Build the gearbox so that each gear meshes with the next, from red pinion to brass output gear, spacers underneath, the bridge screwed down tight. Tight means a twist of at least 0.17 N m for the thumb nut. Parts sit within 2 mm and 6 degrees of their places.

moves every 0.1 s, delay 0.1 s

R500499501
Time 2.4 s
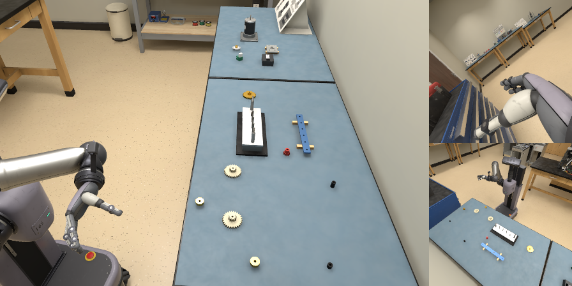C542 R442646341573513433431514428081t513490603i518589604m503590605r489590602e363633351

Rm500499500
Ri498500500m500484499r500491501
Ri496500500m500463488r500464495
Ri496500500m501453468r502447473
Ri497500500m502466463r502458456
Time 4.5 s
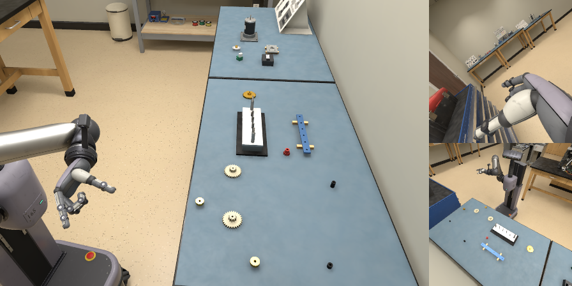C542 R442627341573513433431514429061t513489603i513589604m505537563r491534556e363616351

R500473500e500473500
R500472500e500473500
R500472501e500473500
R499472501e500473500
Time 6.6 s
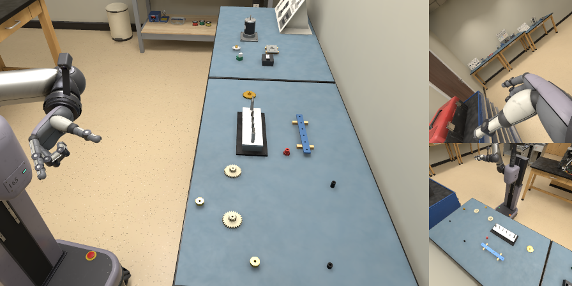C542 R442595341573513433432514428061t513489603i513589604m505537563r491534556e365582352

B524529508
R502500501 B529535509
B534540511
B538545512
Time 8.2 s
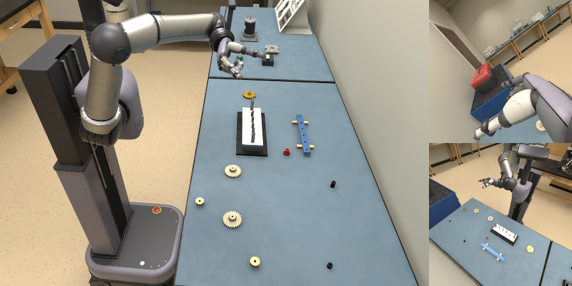C542 R524595420581513443442514420061t513489603i513589604m505537563r491534556e445582419

B511514504
B506506502
hold
hold
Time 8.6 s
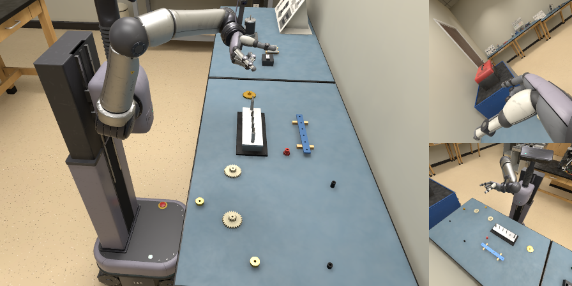C542 R530595428582513444443514419061t513489603i513589604m505537563r491534556e451582425

hold
hold
hold
hold
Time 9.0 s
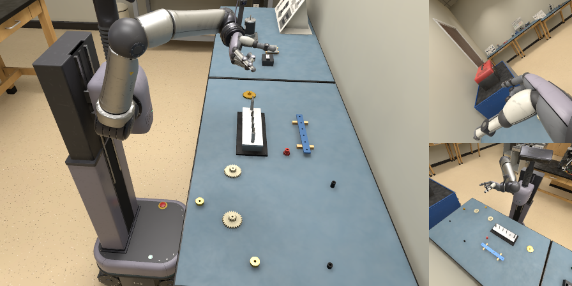C542 R530595427582513445443514419061t513489603i513589604m505537563r491534556e451582425

hold
R504507499500499501500t500505501i500495501
R510516498501497503500t500512501i500489501
R518529496502494506500t500513501i500486501
R525540494503492508500t500512500i500487500
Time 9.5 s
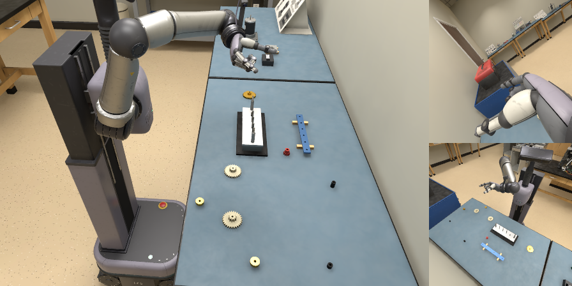C542 R531597427583514445444513418052t513495604i513583605m505537563r491534556e452582425

R530548492503490510500t500512500i500487500
R532553491503489511500t500512500i500488500
R533555491503489512500t500512500i500488500
R533555491503489512500t500510500i500495500
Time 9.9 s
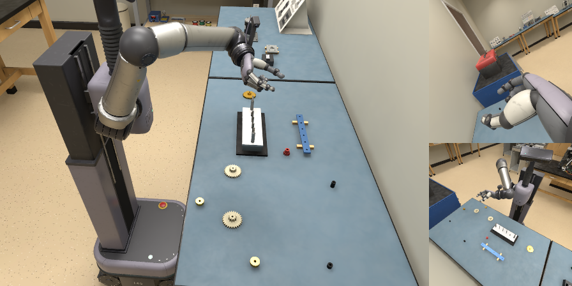C542 R541612424586524455451511413028t513511605i513566605m505537563r491534556e459586421

R534555492503489512500t500503500
R534555491503489512500t500506499i500490498m500500499r500500499
R534555491503489512500t500502500i500498500m500500499r501500500
R534555491502489512500t501509498i501492498r500500499
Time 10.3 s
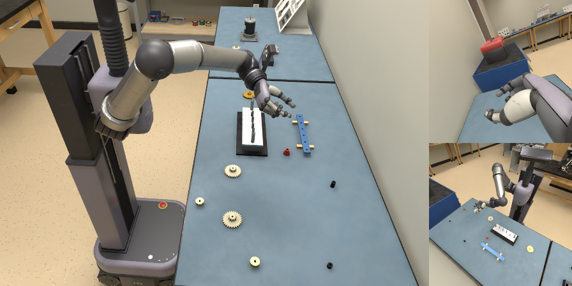C542 R553632421586538467461508408016t513519604i513558605m505537562r491534555e468592417

R533555491502490513500t499500500i500503501m500500501r500500501
R534554491501490513500
R534554491501490513500t499496501i499504501
R534554492501489513500
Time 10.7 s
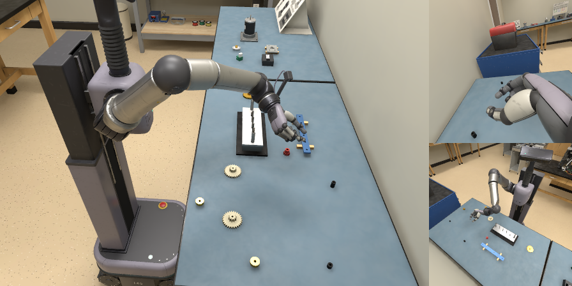C542 R564651418583551478471505404012t513522604i513557605m505537562r492534556e477600415

R534555492500489513500
R534554492500490513500
R531550493500491512500
R527543494500492511500
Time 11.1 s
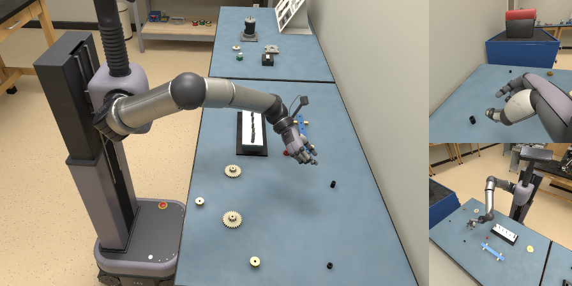C542 R576670415576564488483502402014t512520605i513558605m505537563r492534556e486612415

R520532495499493508500
R514522497499495506500
R508512499
hold
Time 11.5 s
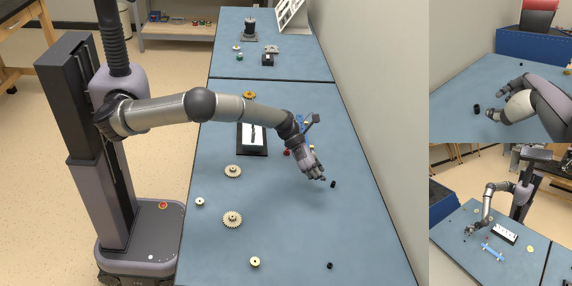C542 R584683413569572493490500400014t512520605i513558605m505537563r492534556e492622416

hold
hold
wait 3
R498497501
hold
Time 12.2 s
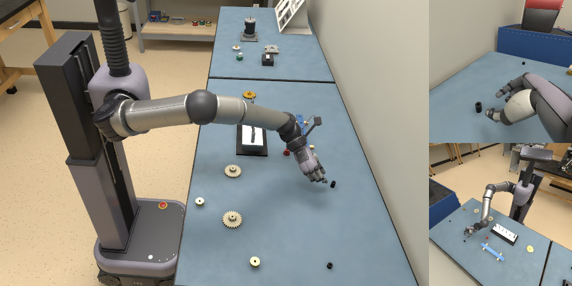C542 R585685413568573494491500400014t512520605i513558605m505537563r492534556e492624417

hold
hold
hold
R505505501
R510510501
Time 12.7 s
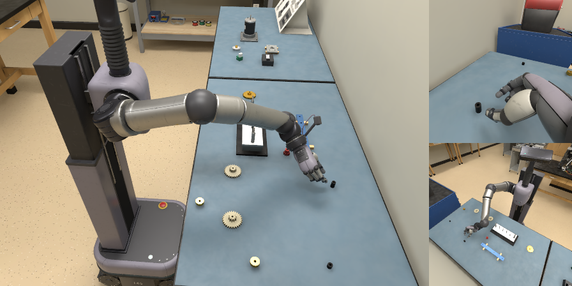C542 R585685413568573494491500400014t512520605i513558605m505537563r492534556e492623417

R514514501
R514514501
R512512501
R511511501
